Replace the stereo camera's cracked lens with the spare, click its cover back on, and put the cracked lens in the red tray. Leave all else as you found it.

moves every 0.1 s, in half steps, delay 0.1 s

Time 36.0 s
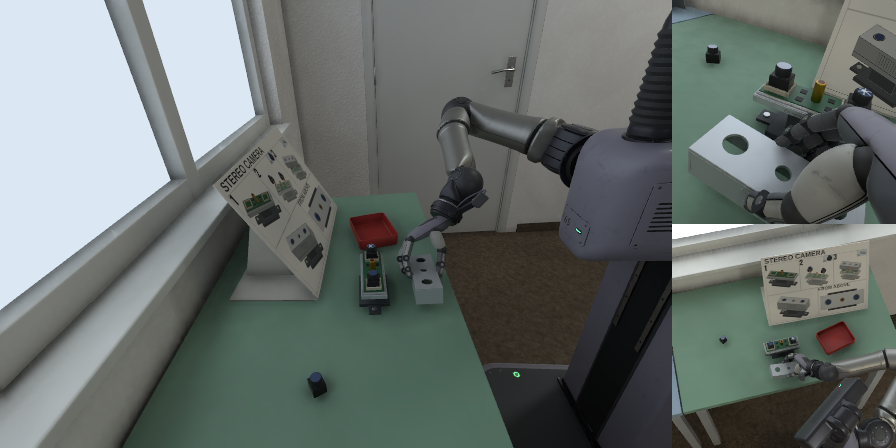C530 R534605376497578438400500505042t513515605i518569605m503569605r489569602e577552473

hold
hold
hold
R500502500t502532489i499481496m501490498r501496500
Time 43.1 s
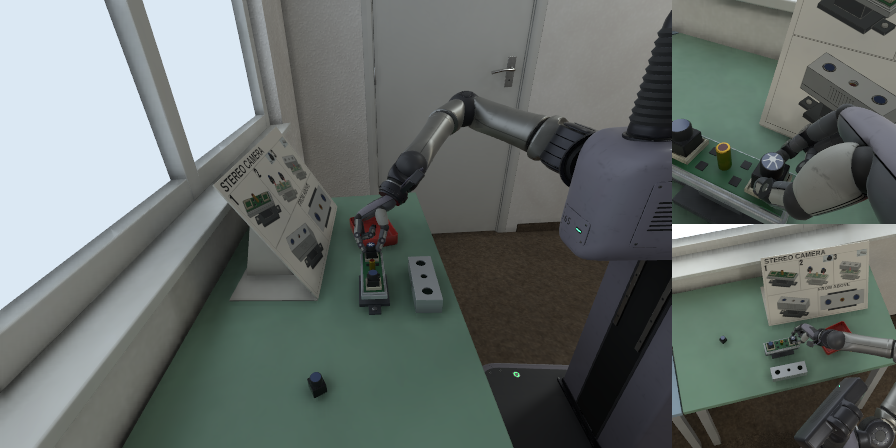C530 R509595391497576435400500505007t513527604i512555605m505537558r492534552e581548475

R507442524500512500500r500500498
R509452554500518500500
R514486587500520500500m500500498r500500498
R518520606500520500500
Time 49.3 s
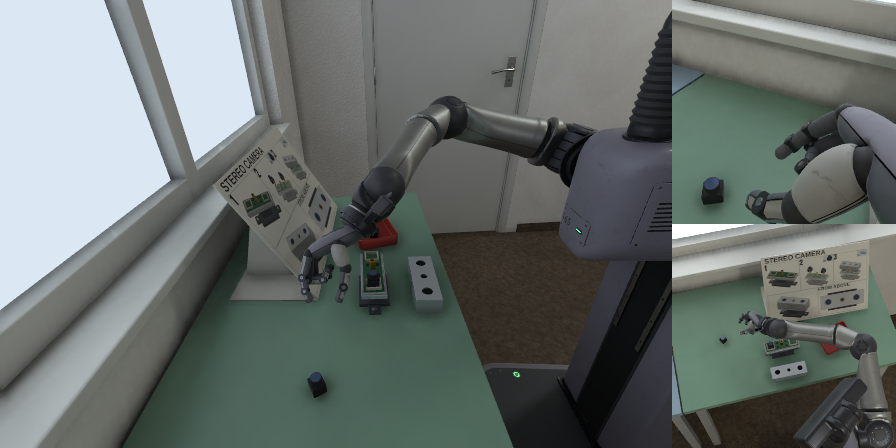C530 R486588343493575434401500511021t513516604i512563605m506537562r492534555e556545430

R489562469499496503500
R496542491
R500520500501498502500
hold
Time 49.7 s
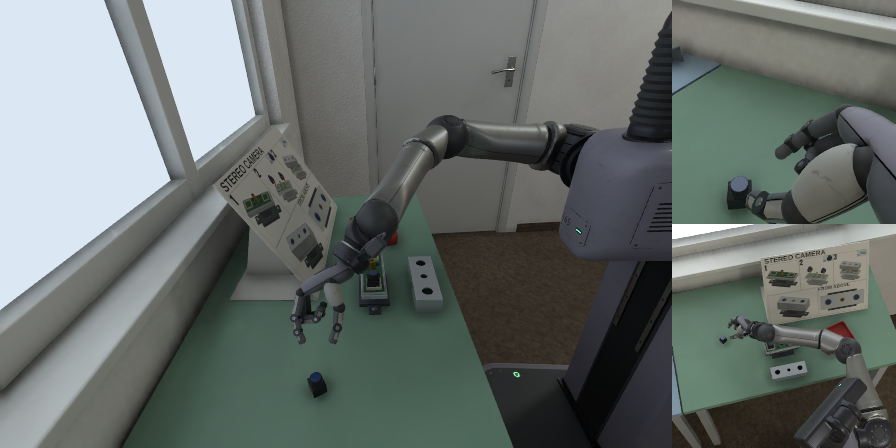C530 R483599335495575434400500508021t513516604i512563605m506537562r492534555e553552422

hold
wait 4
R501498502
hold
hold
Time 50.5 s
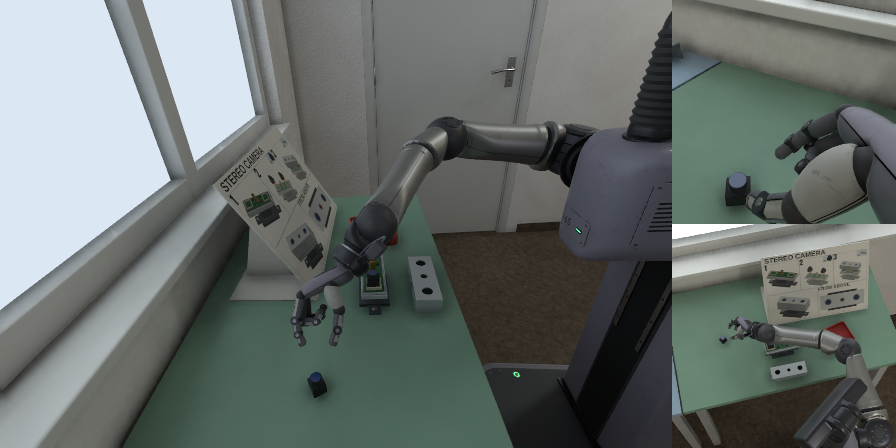C530 R483599335495575434400500507021t513516604i512563605m506537562r492534555e553552422

hold
R499510481500498500500
R497522463500496500500t501507499i501493499
R497536452500494500500t500502500i500498500
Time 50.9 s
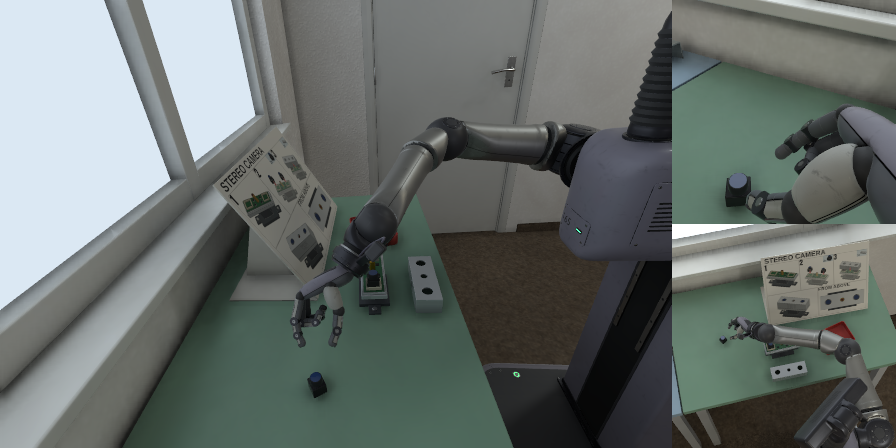C530 R483601333496575434400500506020t513517604i513562605m506537562r492534555e553554419

R496538457t500509499i501491499m500500499r500500499
R498538472500498500500t500498501i500502501m500500501r500500501
R500532486
R501520494m500500501r500500501
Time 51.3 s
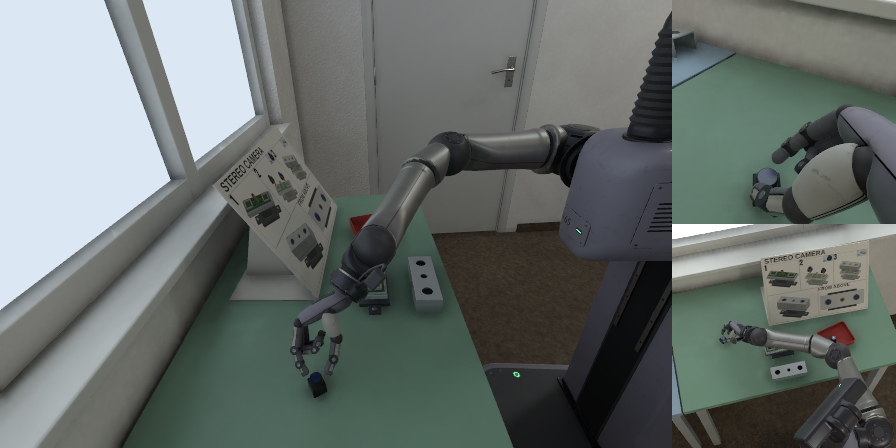C530 R482607327497575434400500504016t513520604i513559606m506537562r492534556e553559413

Rt500498500
R502502499
hold
hold
R502498499t500505500i500494500
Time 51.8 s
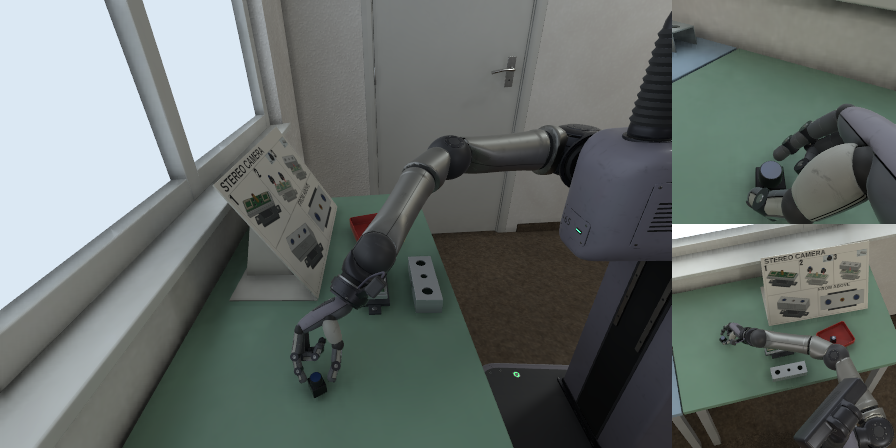C530 R482609327497575434400500504018t513518605i513561606m506537563r492534556e553560413

Rt500506500i500493500
hold
Rt499505500i500493500
Rt499504500i500493500
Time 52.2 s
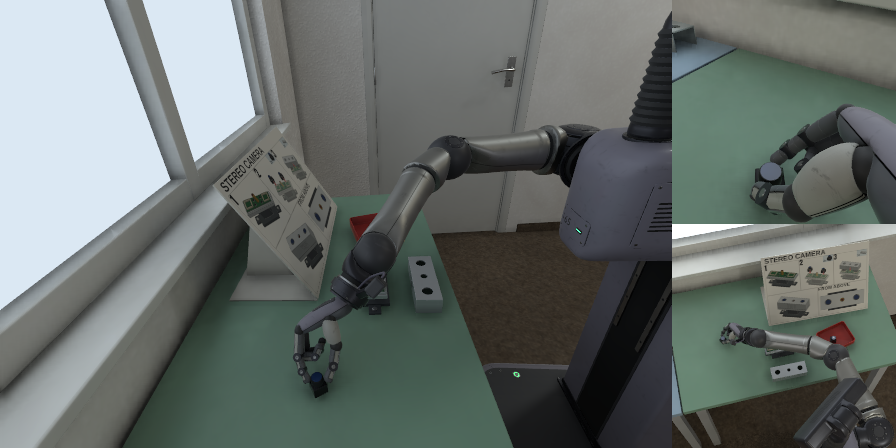C530 R482609327497575434400500504009t513524605i513554606m506537563r492534556e553560413

Rt500504500i501493500
Rt501502499i501495498
Rt501507498i501492497m500500498r500500498
R502496499t501510497i501490496m500500497
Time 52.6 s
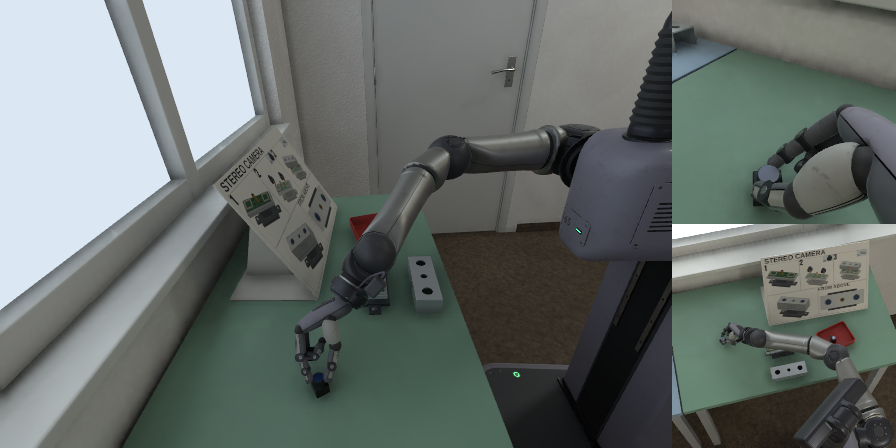C530 R482609327497575434400500504007t513524605i513550606m506537563r492534556e553560413

R502478499i501492497r500500497
R503454501500504500500t501511497i502491497m500500497
R506426508500510500500t500510497m500500497r500500498e505458518
R512410521500518500500r500500498e508442531
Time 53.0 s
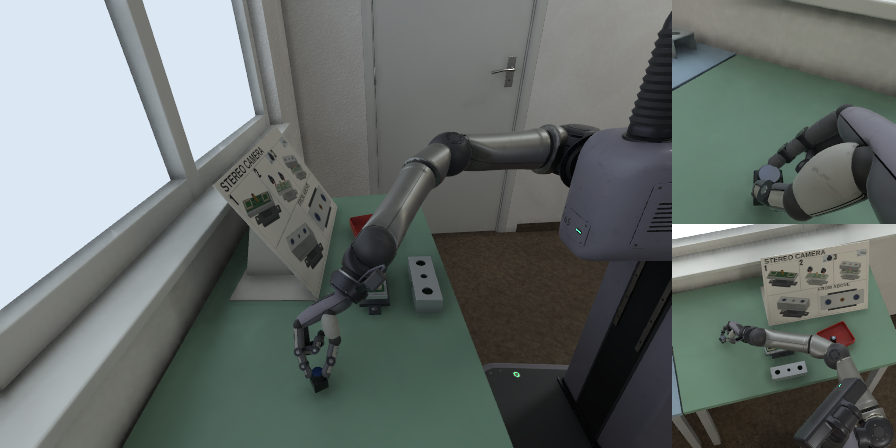C530 R482604327497575434400500505006t513525604i513550606m506537559r492534553e553558413

R525420553500522500500e508438559
R540444582500524500500t501509498m500500497r500500498e514436587
R550464604500524500500e520446607
R552474612500522500500t502509498r500500498e526456608
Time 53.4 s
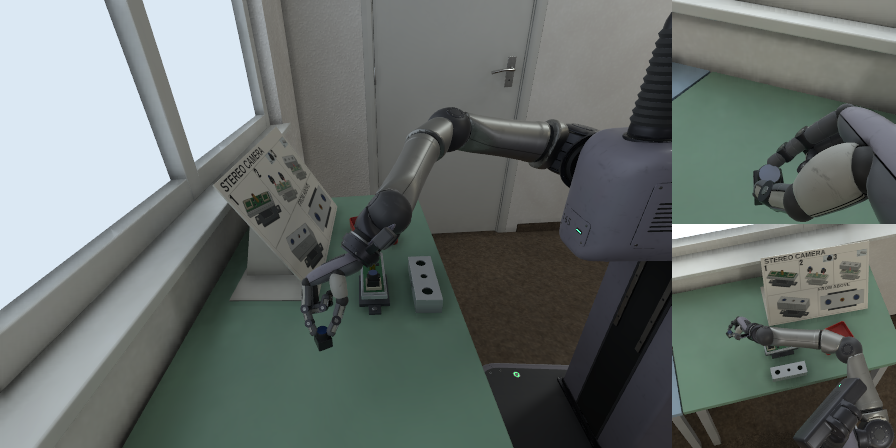C530 R487592337488575435402500518006t512525604i514550606m506537556r492534551e554548422

R554480613500522500500m500500498r500500498e535460607
R555482615500522500500e540468603
R555482615502522499500e545474600
R553482616502522499500m500501499r500501499
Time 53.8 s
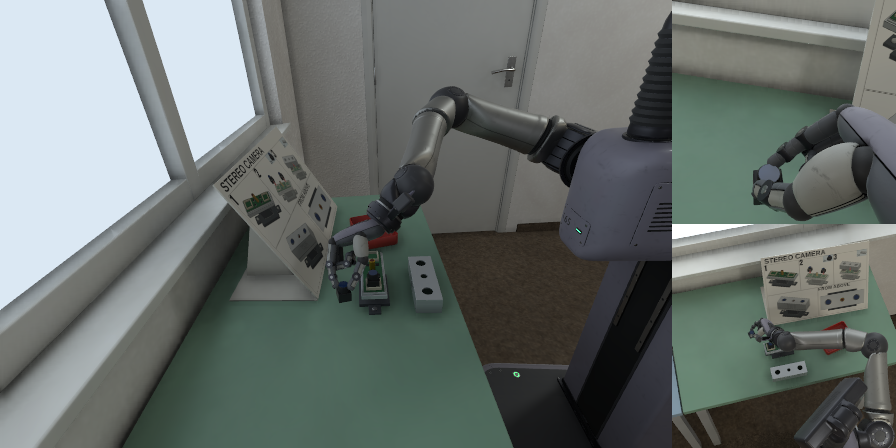C530 R495588357478574437405499532006t513525604i514550606m506537554r492534549e559540440

R552482614501522497500
R552482614499522498500
R552482612502522499500
R551488605502520499500r500501499
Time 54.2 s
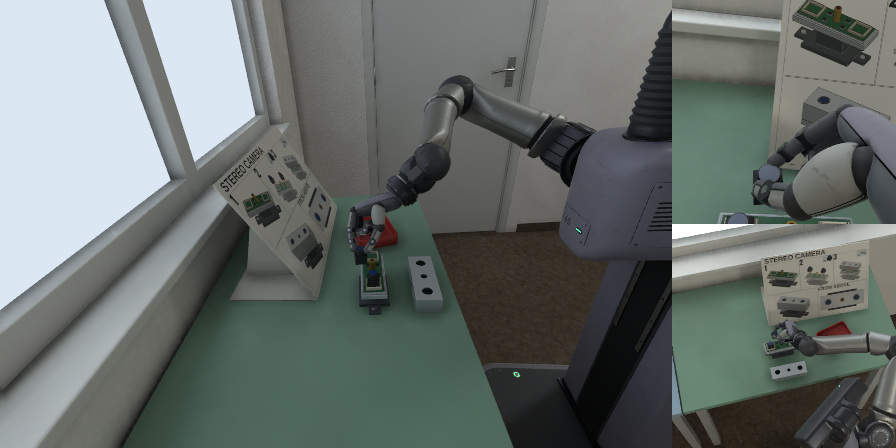C530 R505584379469574441411500546007t513525604i514550606m506538553r492535548e572537461

R538508578502518499500
R524532547501514497500
R511546519
R503548505502504499500e489528505
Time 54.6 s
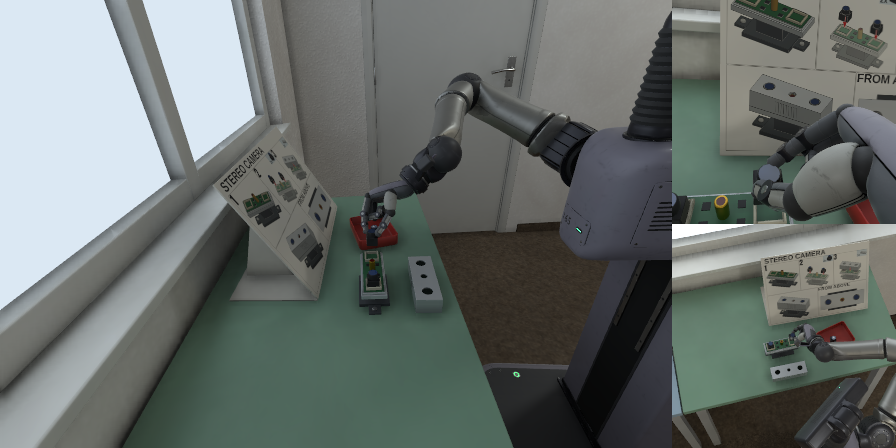C530 R510587390465575443415500553007t513525604i514550606m506538553r492536547e578537468

R501532502e491522501
R502516499
hold
hold
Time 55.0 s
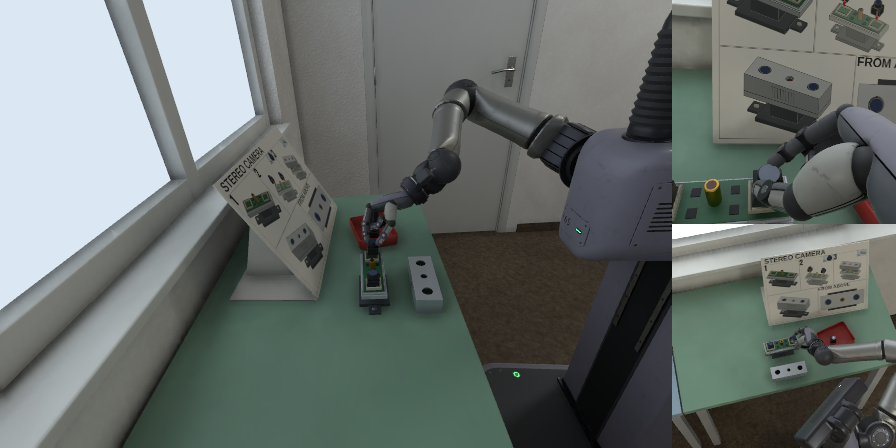C530 R510592391464575444416500554007t513525604i514550606m506538553r492536547e577541468

hold
Rt502510497i500491497r500501500
hold
hold
R499500496
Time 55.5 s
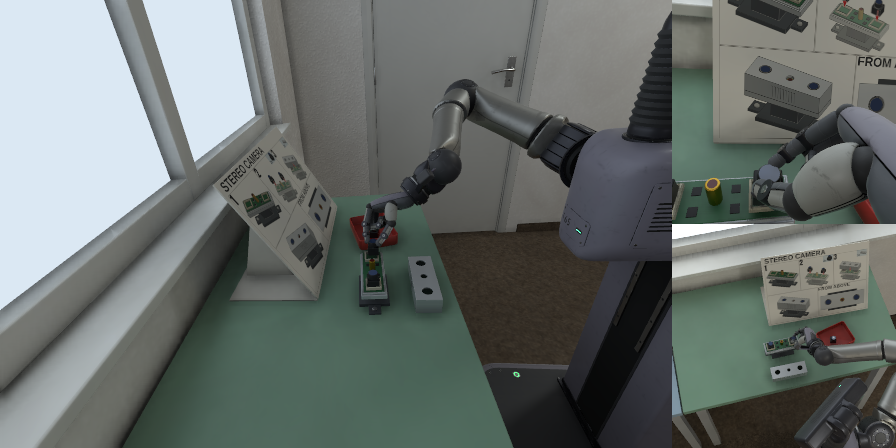C530 R510592390464575444416500554006t514525604i513550606m506538553r492537547e576541468

hold
hold
hold
R497502499500494500500
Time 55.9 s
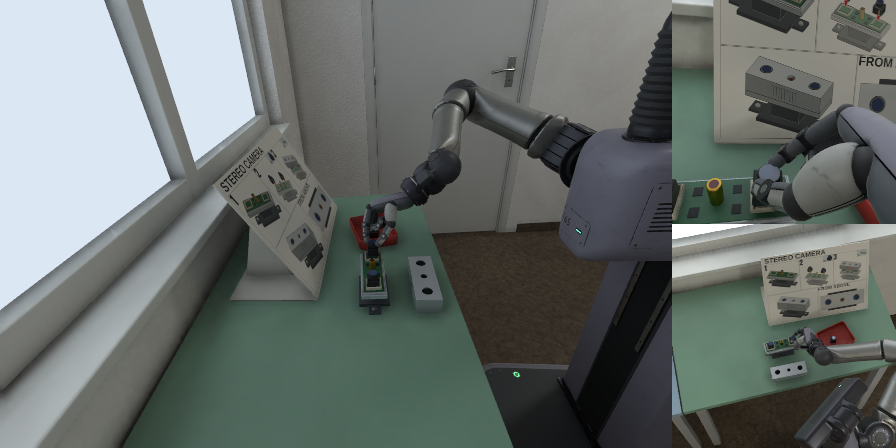C530 R510592390464575444416500554006t514525604i513550606m506538553r492537547e576541468

R496504501503490501500
R494508502503490501500
R496508501502492499500
R497510499502496499500
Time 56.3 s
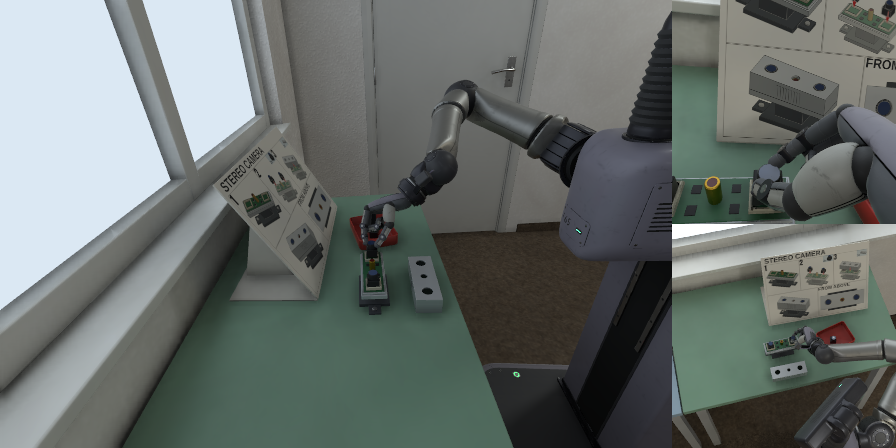C530 R509593390467575443413499550006t514525604i513550606m506538553r492537547e577542469

R499510498
hold
hold
R502500499
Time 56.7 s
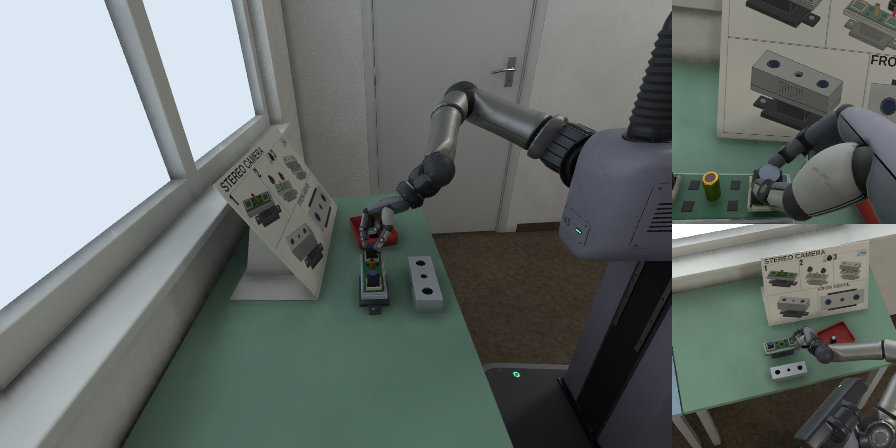C530 R509595391468576443413499549006t514525604i513550606m506538553r492537547e576542469

hold
hold
Rt500509498
Rt500511497i502490497
R501508497t500515495i502486495
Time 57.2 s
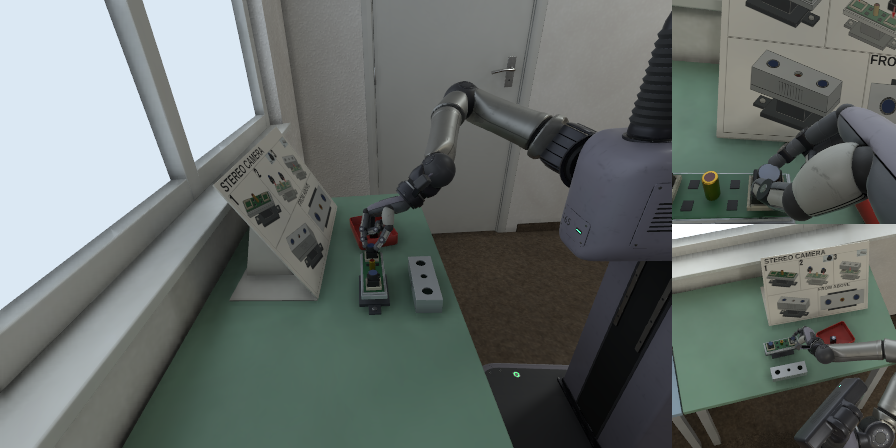C530 R509595391468576443413499549006t514525604i513550606m506538553r492537547e576542469

R501516497
R501522497
R502528499
Ri503485495
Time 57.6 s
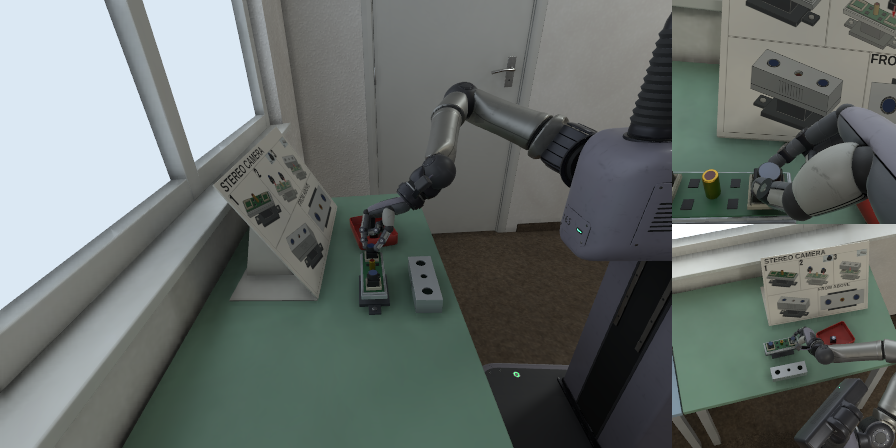C530 R509595391467575443413499549006t515526604i513550606m506538553r492537547e576543469

Rt498514496
R499514498
R498504497
R498496497
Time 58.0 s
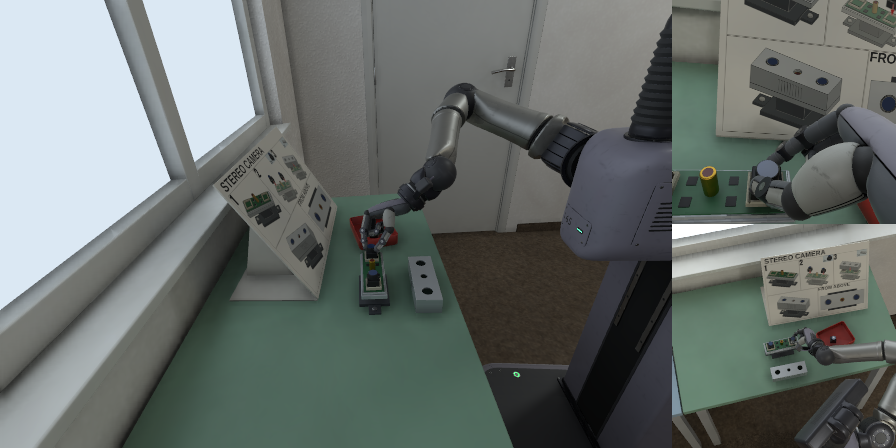C530 R509596391467575443413499549006t516525604i515550606m506538553r492537547e576543469

R499490496
R499490496t499515495i501485494
hold
hold
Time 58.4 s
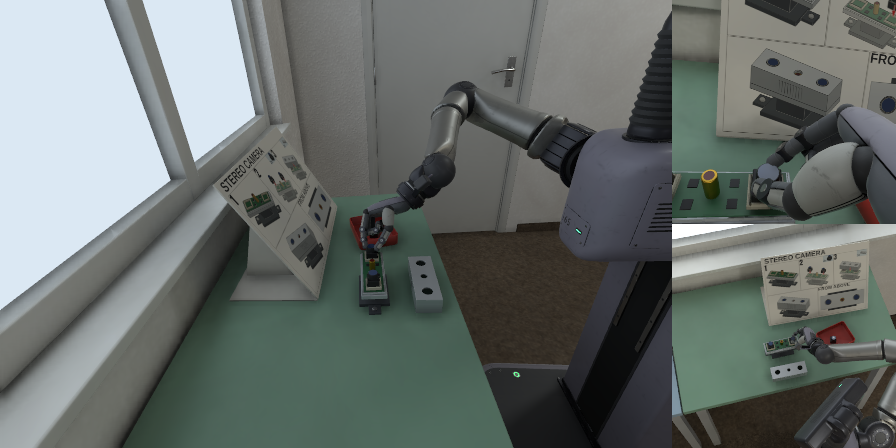C530 R509595391468576443413500549006t514525604i514550606m506538553r492537547e576542469

hold
Rt501508498i501492497
Rt501500500i501500500
Rt500499500i500502500
R502496499t500497500i500503500
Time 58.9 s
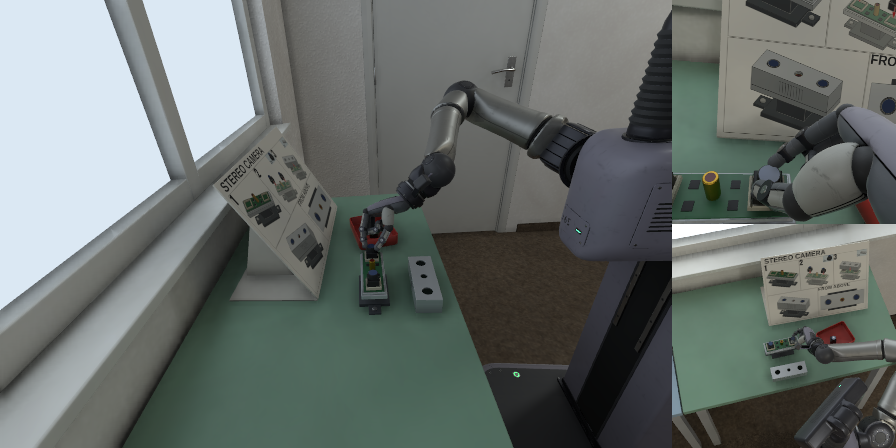C530 R509595390468576443413499549008t513524605i514551606m506538553r492537547e576542468

Rt500496500i499503500
Rt500492500i499509500m500500502r500499502
Rt500489500i500513500m500499505r500499504
Rt500493500i500511500m500499504r500499504
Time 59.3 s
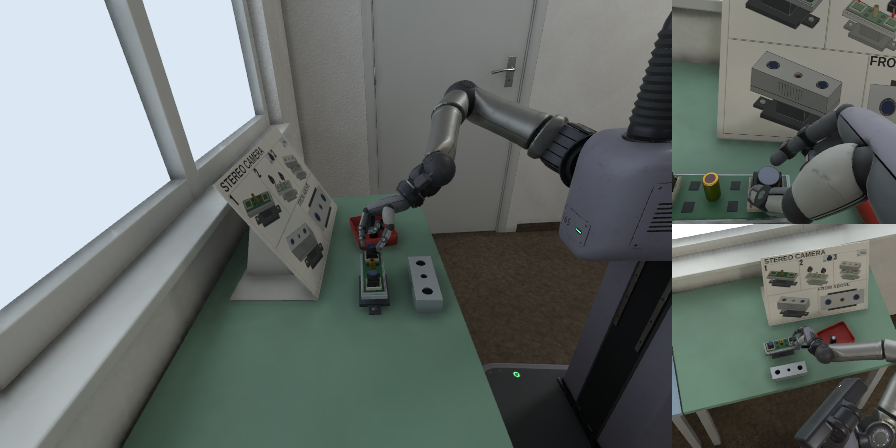C530 R509594391468576443413499549019t513517605i513559606m506538555r492536549e577542469

Rm500500505r500499505
Rm499500505r500499504
Rr500499504
hold
